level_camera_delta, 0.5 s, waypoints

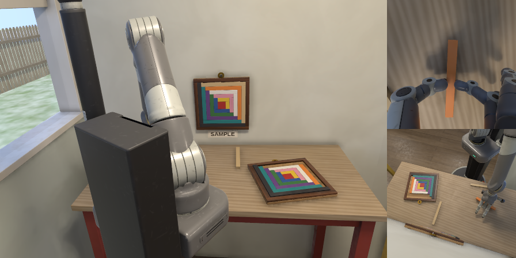R -214 687 1125, -9 99 14, 42 -9 90, 12, tips 0 -20 158, 30 114 166, 0 16 160, -30 111 168. Base. Camera 1573, -3 40 92, 100 6 0

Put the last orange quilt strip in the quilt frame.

R564474503499493500488t500503499i500493504m500497499r500496503 B500500500
